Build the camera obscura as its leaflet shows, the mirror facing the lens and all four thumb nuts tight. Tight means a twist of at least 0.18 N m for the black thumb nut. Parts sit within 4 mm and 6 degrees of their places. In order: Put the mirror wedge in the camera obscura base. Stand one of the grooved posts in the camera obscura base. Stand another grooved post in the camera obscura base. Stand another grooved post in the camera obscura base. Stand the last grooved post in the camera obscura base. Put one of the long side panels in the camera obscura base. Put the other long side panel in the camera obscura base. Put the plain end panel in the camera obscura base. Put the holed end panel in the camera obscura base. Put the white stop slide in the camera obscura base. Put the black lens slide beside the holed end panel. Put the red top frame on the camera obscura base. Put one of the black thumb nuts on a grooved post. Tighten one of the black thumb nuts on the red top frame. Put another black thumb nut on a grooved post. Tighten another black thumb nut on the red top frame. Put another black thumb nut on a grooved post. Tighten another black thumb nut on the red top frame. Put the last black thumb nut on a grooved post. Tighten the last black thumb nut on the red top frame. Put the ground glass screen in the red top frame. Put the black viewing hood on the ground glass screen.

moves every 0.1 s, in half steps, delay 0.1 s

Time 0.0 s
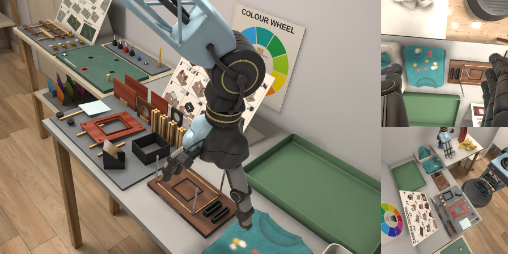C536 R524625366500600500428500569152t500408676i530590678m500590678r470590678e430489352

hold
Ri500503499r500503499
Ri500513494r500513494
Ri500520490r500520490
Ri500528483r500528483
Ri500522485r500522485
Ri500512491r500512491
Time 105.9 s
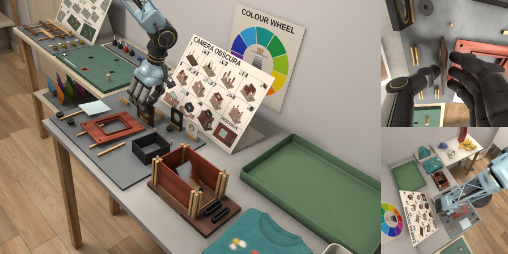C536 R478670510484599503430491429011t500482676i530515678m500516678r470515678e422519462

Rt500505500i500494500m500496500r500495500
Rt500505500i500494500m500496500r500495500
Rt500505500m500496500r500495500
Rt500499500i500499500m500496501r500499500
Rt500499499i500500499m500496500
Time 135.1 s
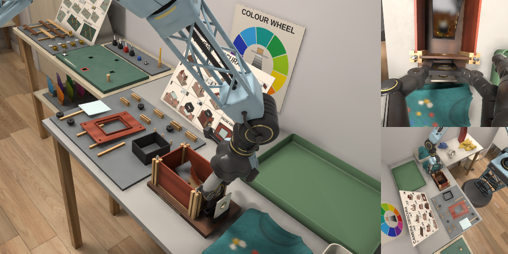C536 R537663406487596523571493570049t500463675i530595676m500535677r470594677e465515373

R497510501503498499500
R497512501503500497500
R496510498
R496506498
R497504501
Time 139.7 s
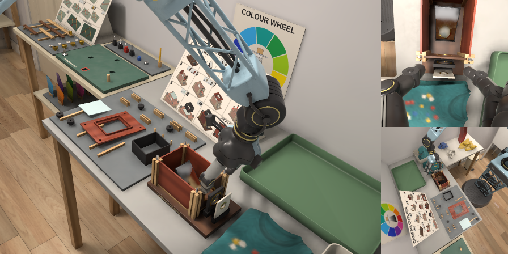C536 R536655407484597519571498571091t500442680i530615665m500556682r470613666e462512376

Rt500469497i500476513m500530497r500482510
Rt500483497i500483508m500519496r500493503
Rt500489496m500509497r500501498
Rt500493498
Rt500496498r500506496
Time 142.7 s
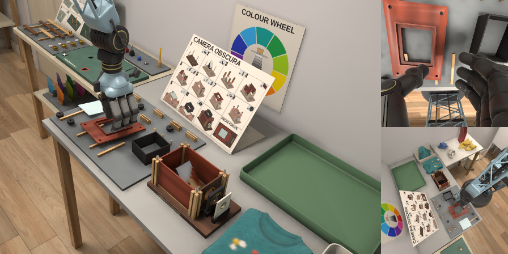C536 R455668479503600496566495425051t500459676i530534678m500534678r470534678e417496437

R489532506t500502500i500501500m500500501r500500499
R497512501t500502500m500502500r500502500
Ri500502501m500503500r500503501
Ri500501500
hold
R501508498
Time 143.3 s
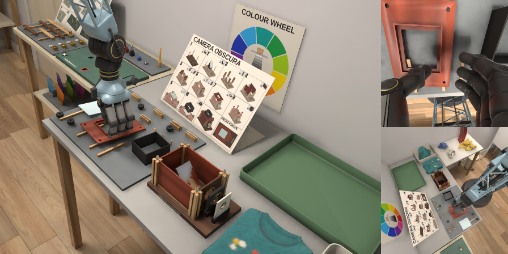C536 R453674481503600496564495423047t500464676i530534678m500534678r470534678e418501445

R500518496
R500530496
R501536498501500498500
R500534500
R498526499
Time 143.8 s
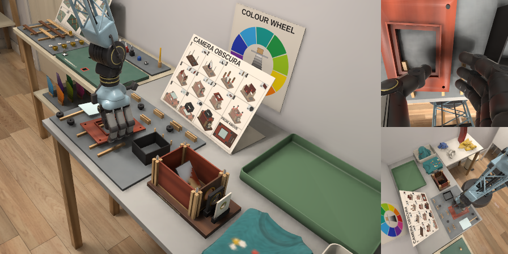C536 R453680480503600496564495423047t500464676i530534678m500534678r470534678e420505448

R500514500
hold
hold
Ri500499500m500500501r500499500
Rt500504500i500496500m500496500r500495500
Rt500507500i500492500m500493500r500492500
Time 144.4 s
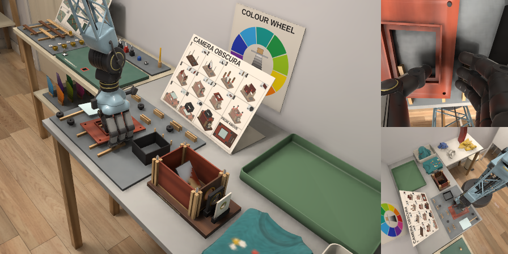C536 R453684481504600496564495423047t500463676i530534678m500534678r470534678e421507450

Rt500510500i500490500m500490500r500489500
Rt500511500i500489500m500489500r500489500
Rt500510500i500495500m500495500r500494500
Rt500501500i500499500m500499500r500498500
Rt500512496i500494498m500494498r500492497
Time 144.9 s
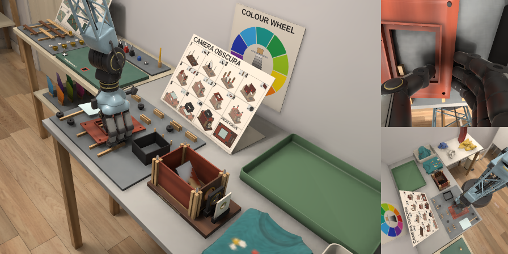C536 R453684481504600496564495423030t500472677i530525679m500525679r470524679e421507450

Rt500522490i500488495m500487495r500486494
Rt500529487i500484494m500484494r500483493
Rr500484494
Rt500529488i500484495m500484495r500483495
R500486500
R503468499500498500500
R511442494500486500500
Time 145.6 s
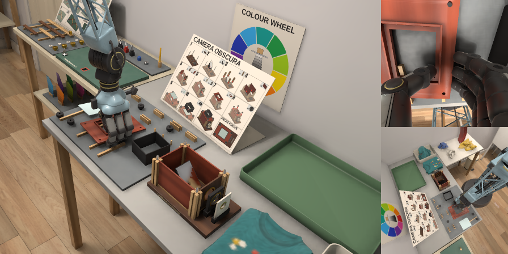C536 R453683481504600496564495423027t500473675i530524678m500523678r470523678e421507450

R521420485500472500500e496448429
R540416472502462501500
R560428460502456501500
R570442458502454501500
R568454457502456501500
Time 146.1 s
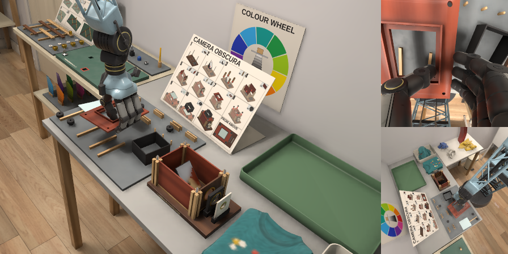C536 R464663474505600498585495447027t500473675i530524678m500523678r470523678e423493427

R566464456502456501500
R568472457502456501500
R569476455502456501500
R568480453504456502500
R569482451504454502500
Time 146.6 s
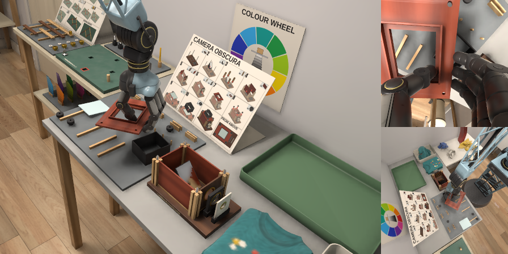C536 R481655464505600502598496482027t500473675i530524678m500523678r470523678e430492413

R575484451502454501500e546512428
R577484452502454501500
R580488449502452501500
R583494448504450502500
R590496447504450502500
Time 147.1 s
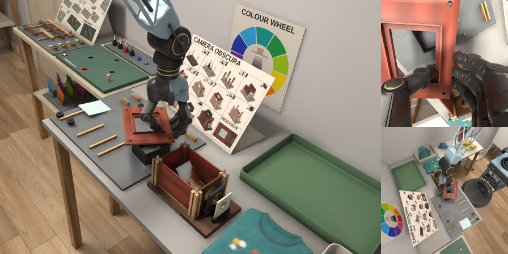C536 R503650449502600505595497531027t500473675i530524678m500523678r470523678e445497390

R594498442502450501500
R592504441502452501500e557548433
R590512443502458501500e557554437
R572518453500472500500e545546456
R546522469500488500500e531534478
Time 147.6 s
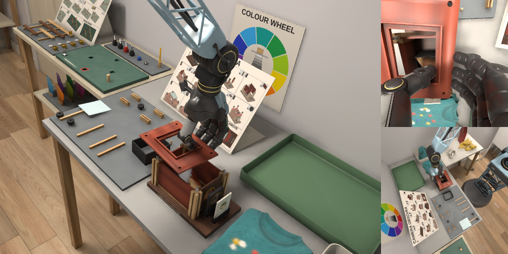C536 R528651434497600507573497568027t500473675i530524678m500523678r470523679e460509374

R521516485
R507508494
hold
hold
hold
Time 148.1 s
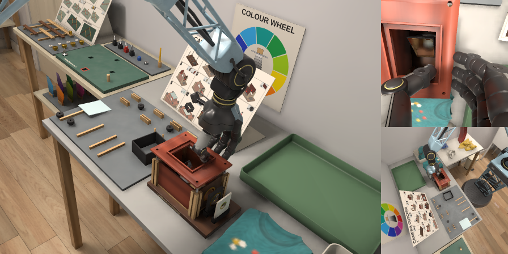C536 R532654431497600507572497570027t500473675i530524678m500523678r470523679e462512373

R500502500
R500506500500498500500
R501510498
R502512496
R501510498
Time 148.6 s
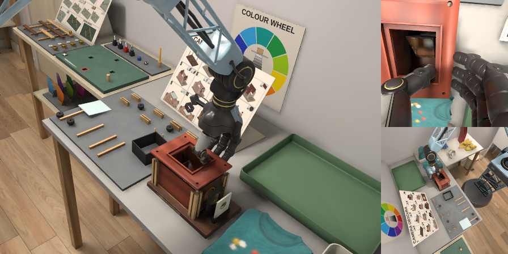C536 R532656430497600507571497570027t500473675i530524678m500523678r470523679e463512373

R502508501
R502506501
hold
R500502500
hold
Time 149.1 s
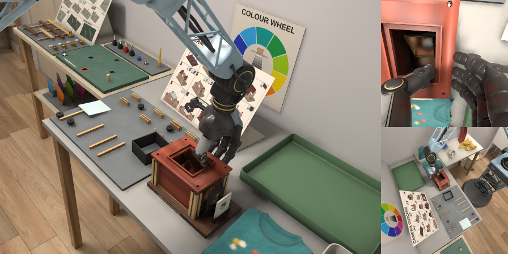C536 R533658430498600507571497570027t500473675i530524678m500523678r470523679e464514373

R499502502
R497500501
hold
R499500497
R501502498
R501504498
